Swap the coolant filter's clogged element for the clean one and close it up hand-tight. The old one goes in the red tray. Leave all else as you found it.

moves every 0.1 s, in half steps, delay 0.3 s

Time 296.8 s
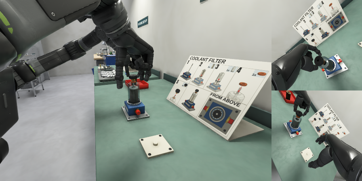C518 R498520346500600500568500573084t515497625i524596626m506596625r490540566l479539560e456504261 L496529410500600500404500472013t498472625i533434626m506456570r490458562l478459556e413501453

Lt517509500i484491500
Lt521508500i481493500
Lt515503500i485499500
Lt508494499i493507499
Lt502486498i499514498
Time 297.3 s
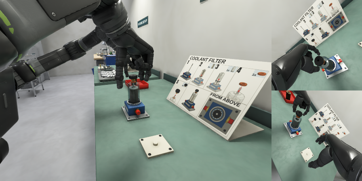C518 R498520347500600500568500573084t515497625i524596626m506596625r490540566l479539560e456504261 L496529410500600500404500472025t506480625i525425626m506456570r490458562l478459556e413501453

Lt501484497i502516497
Lt497486498
Lt496487497i504514497
Lt495486497i505514497
Lt494485497i506515497
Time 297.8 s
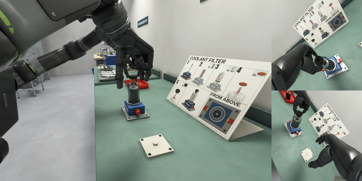C518 R498520347500600500568500573084t515497625i524596626m506596625r490540566l479539560e456504261 L496529410500600500404500472022t517479625i514428625m506456570r490458562l478459556e413501453

Lt494484498i506516497
Lt494482498i505517497
Lt496482498i504517496
Lt498481498i502517496
Li500517496
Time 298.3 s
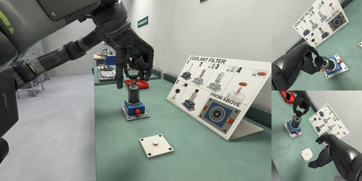C518 R498520347500600500568500573084t515497625i524596626m506596625r490540566l479539560e456504261 L496529410500600500404500472020t508477625i523429626m506456570r490458562l478459556e413501453

Lt495498500i504502500
Lt495502500i504498500
Lt497504500i502496500
Lt504507500i496493500
Lt513509500i487491500
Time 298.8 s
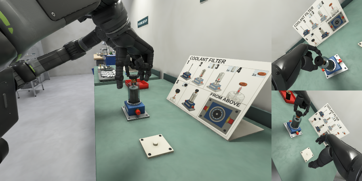C518 R498520346500600500568500573084t515497625i524596626m506596625r490540566l479539560e456504261 L496529410500600500404500472012t497472625i534435625m506456570r490458562l478459556e413501453

L497498499t520509500i481492500
Lt518505500i483497500
Lt511498499i490504499
Lt504489499i497511499
Lt501484498i501516498
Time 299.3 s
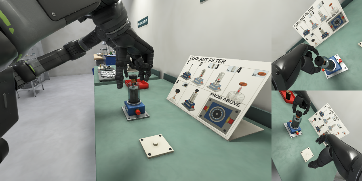C518 R498520347500600500568500573084t515497625i524596626m506596625r490540566l479539560e456504261 L496529410500600500404500472027t510482625i520424626m506456570r490458562l478459556e413501453

Lt497486498i502515498
Li503515497
Lt496486497i505515497
Lt495485497i506515497
Lt494484497i507516496
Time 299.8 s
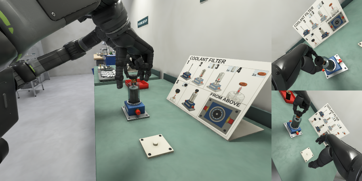C518 R498520347500600500568500573084t515497625i524596626m506596625r490540566l479539560e456504261 L496529410500600500404500472022t517479625i514427626m506456570r490458562l478459556e413501453

Lt494483497i506517496
Lt496482498i505517496
Lt498481499i503517497
Lt500481499i500517497
Lt496497500i504503500
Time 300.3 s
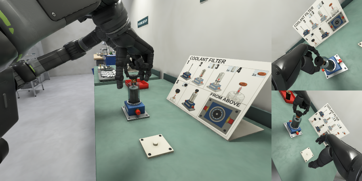C518 R498520347500600500568500573084t515497625i524596626m506596625r490540566l479539560e456504261 L497529410500600500404500472019t505477624i526430626m506456570r490458562l478459556e413501453

Lt496501500i504499500
Lt496503500i503497500
Lt501505500i499495500
Lt509508500i491492500
Lt518509500i483492500
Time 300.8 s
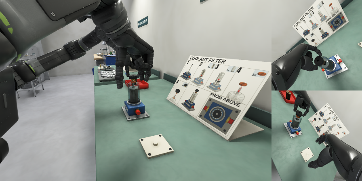C518 R498520346500600500568500573084t515497625i524596626m506596625r490540566l479539560e456504261 L496529410500600500404500472013t496473625i535434626m506456570r490458562l478459556e413501452

Lt520507500i481494500
Lt514501499i487500499
Lt507493499i495508499
Lt502486498i500515498
Lt500485498i501516498
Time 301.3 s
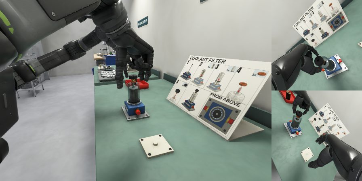C518 R498520347500600500568500573084t515497625i524596626m506596625r490540566l479539560e456504261 L496529410500600500404500472028t514482625i518424626m506456570r490458562l478459556e413501453

Lt497486498i502515498
Lt496486497i503514497
Lt495486497i505515496
Lt494485497i507515496
Lt493483497i507516496
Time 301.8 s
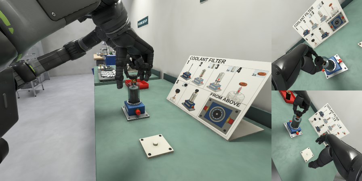C518 R498520346500600500568500573084t515497625i524596626m506596625r490540566l479539560e456504261 L497529410500600500404500472022t516479625i515428626m506456570r490458562l478459556e413501453

Lt494482498i506517497
Lt496481499i503517497
Lt499481499i501517497
Lt501482498i498516496
Lt495498500i504501500
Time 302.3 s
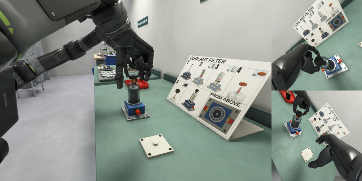C518 R498520346500600500568500573084t515497625i524596626m506596625r490540566l479539560e456504261 L496529410500600500404500472018t504476625i528431626m506456570r490458562l478459556e413501453

Lt495502500i504498500
Lt498504500i502496500
Lt506507500i495493500
Lt515509500i486491500
Lt520508500i480493500
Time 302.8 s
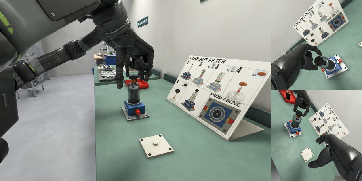C518 R498520346500600500568500573084t515497625i524596626m506596625r490540566l479539560e456504261 L496529410500600500404500472014t495474625i536433626m506456570r490458562l478459556e413501452

Lt517504499i484497499
Lt509496499i491505499
Lt503488498i498512498
Lt500484498i501516498
Lt497486498i502515498
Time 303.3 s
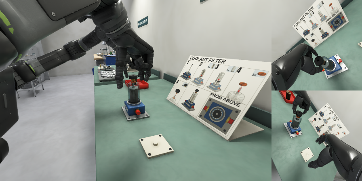C518 R498520347500600500568500573084t515497625i524596626m506596625r490540566l479539560e456504261 L496529410500600500404500472027t516482625i515424625m506456570r490458562l478459556e413501453

Lt496487498i503514498
Lt495486497i505514497
Lt494486497i506515496
Lt494484497i507516496
Lt494483498i506516497
Lt496482498i505517497
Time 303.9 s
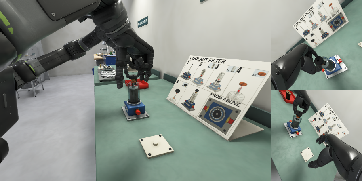C518 R498520346500600500568500573084t515497625i524596626m506596625r490540566l479539560e456504261 L496529410500600500404500472022t515478625i516428626m506456570r490458562l478459556e413501453

Lt497481499i502517497
Lt500482498i500517496
Lt496497500i504503500
Lt496501500i504499500
Lt497503500i503497500
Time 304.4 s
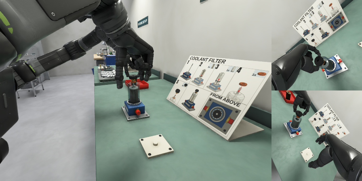C518 R498520346500600500568500573084t515497625i524596626m506596625r490540566l479539560e456504261 L496529410500600500404500472015t501474625i530432626m506456570r490458562l478459556e413501452

Lt502506500i497494500
Lt511508500i489491500
Lt519509500i482491500
Lt520506500i482495500
Lt513500499i489502499
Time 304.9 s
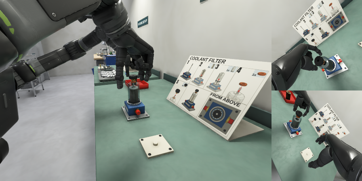C518 R498520347500600500568500573084t515497625i524596626m506596625r490540566l479539560e456504261 L497530410500600500404500472016t495475625i535432626m506456570r490458562l478459556e413501453

Lt506491499i496510499
Lt501485498i501515498
Lt497486498i502515498
hold
Lt495487497i503514497
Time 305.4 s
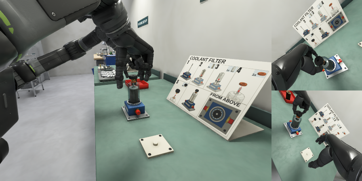C518 R498520347500600500568500573084t515497625i524596626m506596625r490540566l479539560e456504261 L496529410500600500404500472024t518480624i515426625m506456570r490458562l478459556e413501453

Lt494486497i505515496
Lt493485497i506515496
Lt494483498i507516497
Lt495482498i506516497
Lt497481499i504517497
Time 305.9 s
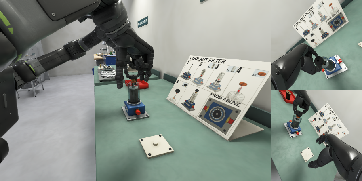C518 R498520346500600500568500573084t515497625i524596626m506596625r490540566l479539560e456504261 L497529410500600500404500472021t514478625i517428626m506456570r490458562l478459556e413501453

Lt499482498i501517496
Lt495497500i504504500
Lt495500500i503500500
Lt496502500i504497500
Lt499504500i500495500
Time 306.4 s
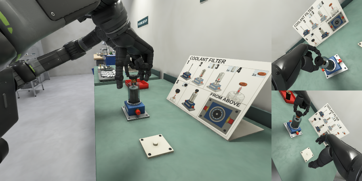C518 R498520346500600500568500573084t515497625i524596626m506596625r490540566l479539560e456504261 L496529410500600500404500472013t500473625i532434626m506456570r490458562l478459556e413501452

Lt508508500i493492500
Lt517509500i484491500
Lt520508500i480494500
Lt515502499i485499499
Lt508494499i493507499
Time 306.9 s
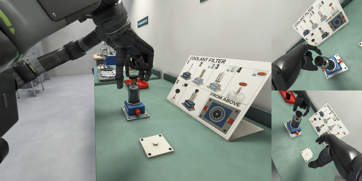C518 R498520347500600500568500573084t515497625i524596626m506596625r490540566l479539560e456504261 L496530410500600500404500472018t497476625i534430626m506456570r490458562l478459556e413501453

Lt503487498i500514498
Lt501484498i502516498
Lt497486498
Lt496486497i503514497
Lt495486497i505515497
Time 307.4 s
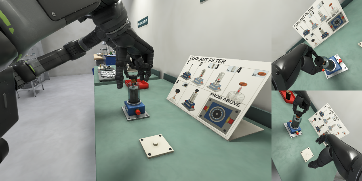C518 R498520347500600500568500573084t515497625i524596626m506596625r490540566l479539560e456504261 L496529410500600500404500472023t517479624i514427625m506456570r490458562l478459556e413501453

L498500501t494485497i506515496
Lt494484498i507516497
Lt495482498i506517497
Lt496481498i504517496
Lt499481498i502517496
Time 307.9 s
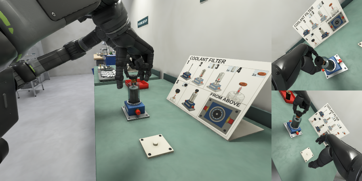C518 R498520346500600500568500573084t515497625i524596626m506596625r490540566l479539560e456504261 L497529410500600500404500472022t512478624i519428626m506456570r490458562l478459556e413501452

Lt501482498i499516496
Lt496499500i504502500
Lt496502500i504498500
Lt498504500i503496500
Lt504507500i496493500
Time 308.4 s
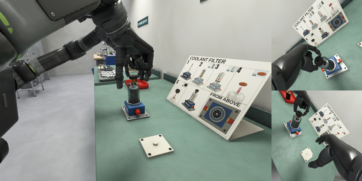C518 R498520346500600500568500573084t515497625i524596626m506596625r490540566l479539560e456504261 L496529410500600500404500472012t498472624i532435625m506456570r490458562l478459556e413501452

Lt513509500i488491500
Lt520509500i481492500
Lt518504500i483496500
Lt511498500i490503500
Lt504489499i497511499
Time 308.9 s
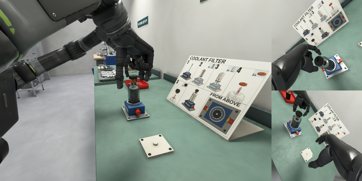C518 R498520347500600500568500573084t515497625i524596626m506596625r490540566l479539560e456504261 L497530410500600500404500472021t500478625i531428625m506456570r490458562l478459556e413501453

Lt501484498i501516498
Lt497485497i502515497
Li503515497
Lt495486497i504515497
Lt494485498i505515497
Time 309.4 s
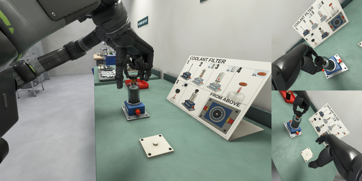C518 R498520347500600500568500573084t515497625i524596626m506596625r490540566l479539560e456504261 L497530410500600500404500472023t517479625i515427626m506456570r490458562l478459556e413501453

Lt493484497i506516496
L496498502t494482497i506517496
Lt495481498i505517497
Lt498481499i503517497
Lt500481499i500517497
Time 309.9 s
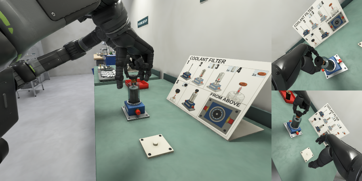C518 R498520346500600500568500573084t515497625i524596626m506596625r490540566l479539560e456504261 L497530410500600500404500472021t509478625i522429626m506456570r490458562l478459556e413501453

Lt496497500i504504500
Lt495501500i504500500
Lt496503500i504498500
Lt500505500i499495500
Lt509508500i491492500
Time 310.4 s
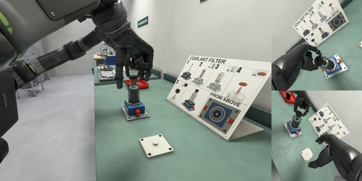C518 R498520346500600500568500573084t515497625i524596626m506596625r490540566l479539560e456504261 L496529410500600500404500472013t498472625i534434626m506456570r490458562l478459556e413501453

Lt518509500i483491499
Lt520507499i480494499
Lt514501499i487500499
Lt507492499i495508499
Lt502486498i500515498
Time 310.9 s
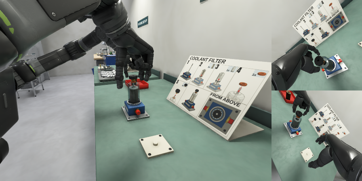C518 R498520347500600500568500573084t515497625i524596626m506596625r490540566l479539560e456504261 L496530410500600500404500472026t508481625i524425626m506456570r490458562l478459556e413501453

Lt501484498i502516498
Lt497487498
Lt496487498i504514498
Lt495486498i505515497
Lt493485497i506515496
Lt493483497i506516496
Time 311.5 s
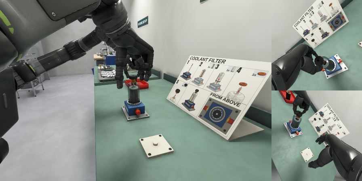C518 R498520347500600500568500573084t515497625i524596626m506596625r490540566l479539560e456504261 L496530410500600500404500472022t517478625i515428626m506456570r490458562l478459556e413501453

Lt494482497i505517496
Lt496481498i504517496
Lt499481499i502517497
Lt501482499i498517497
Lt496499500i504501500
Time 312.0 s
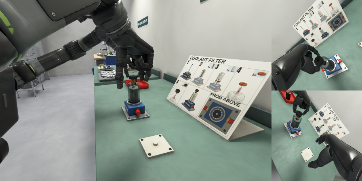C518 R498520346500600500568500573084t515497625i524596626m506596625r490540566l479539560e456504261 L496530410500600500404500472019t505477624i526430626m506456570r490458562l478459556e413501453

Lt496502500i504498500
Lt498504500i502496500
Lt506507500i495493500
Lt515509500i486491500
Lt520508500i480493500
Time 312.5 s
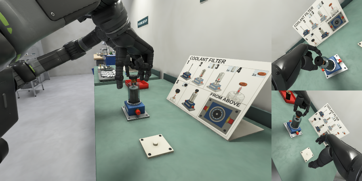C518 R498520346500600500568500573084t515497625i524596626m506596625r490540566l479539560e456504261 L496529410500600500404500472013t496473625i535434626m506456570r490458562l478459556e413501452

Lt517504500i484497500
Lt509496499i491505499
Lt503488498i498513498
Lt501484497i502516497
Lt497487498i502515498
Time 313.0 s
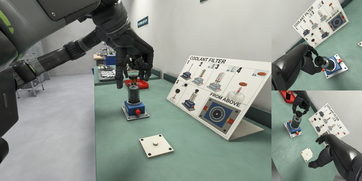C518 R498520347500600500568500573084t515497625i524596626m506596625r490540566l479539560e456504261 L496530410500600500404500472028t514482625i517423626m506456570r490458562l478459556e413501453

Lt496487498i503514498
Lt495486497i504514497
Lt494486497i506515496
Lt494484497i507516496
Lt494483498i506516497
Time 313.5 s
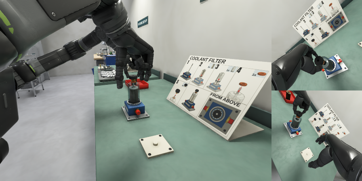C518 R498520347500600500568500573084t515497625i524596626m506596625r490540566l479539560e456504261 L496530410500600500404500472022t515478625i515428626m506456570r490458562l478459556e413501453

Lt495482498i504517496
Lt497481499i502517497
Li500517497
Lt496498500i504503500
Lt496502500i505499500
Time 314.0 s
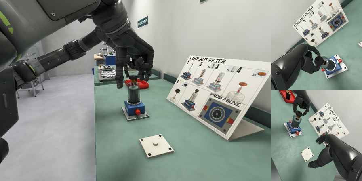C518 R498520346500600500568500573084t515497625i524596626m506596625r490540566l479539560e456504261 L496530410500600500404500472016t502475625i528431626m506456570r490458562l478459556e413501453

Li503497500
Lt502506500i498494500
Lt511508500i489492500
Lt519509500i482492500
Lt519507500i481495500
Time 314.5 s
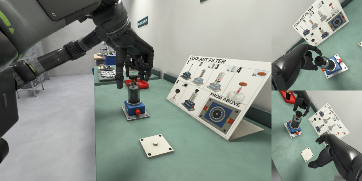C518 R498520347500600500568500573084t515497625i524596626m506596625r490540566l479539560e456504261 L496530410500600500404500472015t495474625i536432626m506456570r490458562l478459556e413501453

Lt512500499i488501499
Lt505491498i496510498
Lt502484498i501516498
Lt497486498i502515498
Lt497487498i503514498
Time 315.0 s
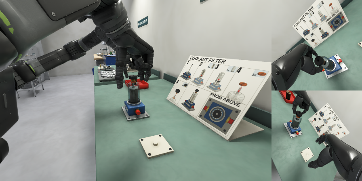C518 R498520347500600500568500573084t515497625i524596626m506596625r490540566l479539560e456504261 L496530410500600500404500472026t517482625i514425626m506456570r490458562l478459556e413501453

Lt496487498i504514497
Lt495486497i505515496
Lt494485497i506516496
Lt494483497i506516496
Lt495482498i506517497
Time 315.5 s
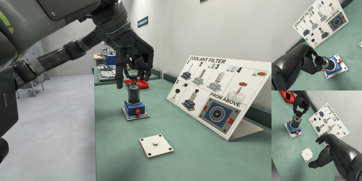C518 R498520346500600500568500573084t515497625i524596626m506596625r490540566l479539560e456504261 L496530410500600500404500472022t514478625i516428626m506456570r490458562l478459556e413501453

Lt497482499i503517497
Lt499482499i501517497
Lt496497500i504504499
Lt496500500i504500500
Lt496503500i504498500
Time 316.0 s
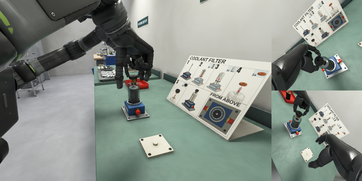C518 R498520346500600500568500573084t515497625i524596626m506596625r490540566l479539560e456504261 L496529410500600500404500472014t501473625i530432626m506456570r490458562l478459556e413501453

Lt499504500i500496500
Lt507508500i493493500
Lt516509500i484491500
Lt521508500i481493500
Lt516503500i486498500
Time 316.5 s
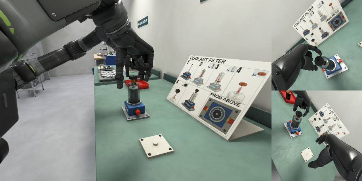C518 R498520347500600500568500573084t515497625i524596626m506596625r490540566l479539560e456504261 L496530410500600500404500472016t495475625i535431626m506456570r490458562l478459556e413501453

Lt508494499i493507499
Lt502487498i499514498
Lt500484497i501516497
Lt497486497i502515497
Lt496486497i504515497
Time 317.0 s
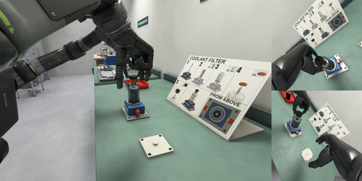C518 R498520347500600500568500573084t515497625i524596626m506596625r490540566l479539560e456504261 L496530410500600500404500472024t517480625i514426626m506456570r490458562l478459556e413501453

Lt495486498i505515497
Lt494485498i506516497
Lt494484498i506516497
Lt495482497i506517496
Lt496481498i504518496
Lt498481498i502518496
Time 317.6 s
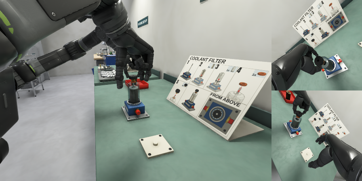C518 R498520346500600500568500573084t515497625i524596626m506596625r490540566l479539560e456504261 L496530410500600500404500472022t512478625i519428626m506456570r490458562l478459556e413501453

hold
Lt496499500i504502500
Lt495502500i504498500
Lt497504500i503497500
Lt503506500i496494500
